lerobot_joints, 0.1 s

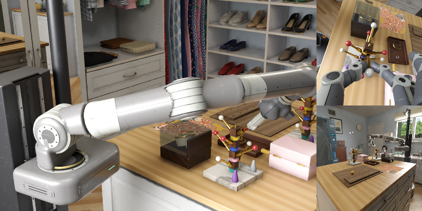R joints -10 71 71 53 -54 109 -60, 480 511 244, -61 33 -72, 22 95 24, 3, tips 0 -15 176, 30 95 176, 0 11 178, -30 95 176. Torso joints 850. Base. Camera 881 -875 823, -46 82 -34, 87 49 -2
{"j1.pos": -10.0, "j2.pos": 71.0, "j3.pos": 70.5, "j4.pos": 53.5, "j5.pos": -54.3, "j6.pos": 108.6, "j7.pos": -59.6, "grip.pos": 2, "thumb_x.pos": 0.0, "thumb_y.pos": -15.0, "thumb_z.pos": 175.8, "index_x.pos": 30.3, "index_y.pos": 94.8, "index_z.pos": 175.9, "middle_x.pos": 0.0, "middle_y.pos": 11.4, "middle_z.pos": 178.1, "ring_x.pos": -30.3, "ring_y.pos": 94.5, "ring_z.pos": 176.1, "t1.pos": 850.3, "forward.pos": 0.0, "left.pos": 0.0, "turn_left.pos": 0.0}

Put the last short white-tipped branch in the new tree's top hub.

{"j1.pos": -9.7, "j2.pos": 71.3, "j3.pos": 70.5, "j4.pos": 54.4, "j5.pos": -53.9, "j6.pos": 107.4, "j7.pos": -59.0, "grip.pos": 0, "thumb_x.pos": 0.0, "thumb_y.pos": -7.9, "thumb_z.pos": 172.9, "index_x.pos": 30.3, "index_y.pos": 94.7, "index_z.pos": 176.0, "middle_x.pos": 0.0, "middle_y.pos": -0.3, "middle_z.pos": 173.2, "ring_x.pos": -30.3, "ring_y.pos": 94.4, "ring_z.pos": 176.1, "t1.pos": 850.4, "forward.pos": 0.0, "left.pos": 0.0, "turn_left.pos": 0.0}
